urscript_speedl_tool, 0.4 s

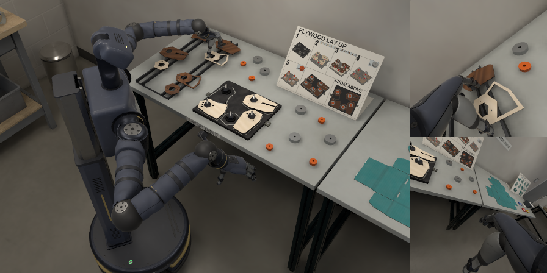R 55 1195 945, 0 100 0, 95 0 31, 96, tips 15 -12 123, 21 106 124, 4 106 125, -13 107 122, -28 104 102. L -7 1291 1875, 0 100 1, -58 1 -81, 92, tips 16 7 125, 24 -101 125, 6 -101 125, -10 -40 66, -22 -39 60. Base. Camera 1351, -3 72 69, 100 4 0

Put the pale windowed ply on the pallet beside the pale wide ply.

speedl(in_tool([0.000, 0.000, 0.000, 0.00, 0.00, 0.00]), a=5) # right
rq_move(0) # right
set_thumb([0.000, 0.000, 0.000]) # right
set_index([0.000, 0.000, 0.000]) # right
set_middle([0.000, 0.000, 0.000]) # right
set_ring([0.000, 0.000, 0.000]) # right
set_little([0.000, 0.000, 0.000]) # right
speedl(in_tool([0.002, 0.008, 0.050, 0.00, 0.00, -0.02]), a=5) # left
rq_move(24) # left
set_thumb([-0.001, -0.007, 0.001]) # left
set_index([0.000, 0.006, 0.001]) # left
set_middle([0.000, 0.004, 0.000]) # left
set_ring([0.000, 0.000, 0.000]) # left
set_little([0.000, 0.000, 0.000]) # left
set_base([0.000, 0.000, 0.000])
